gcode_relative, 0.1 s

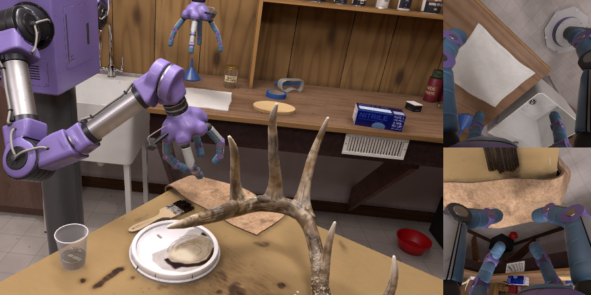R 585 -328 100, 34 25 -91, -12 97 22, 71, tips 0 -45 179, 45 0 179, 0 45 179, -44 0 179. L 444 406 298, 0 0 -100, 0 -100 0, 195, tips 0 110 179, 110 0 179, 0 -110 179, -110 0 179. Camera 698 -1289 583, -5 91 -41, 99 10 9

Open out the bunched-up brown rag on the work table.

T1 G91 G1 X3.8 Y-4.4 Z1.2 A1.1 B1.1 C-2.3 S70.7
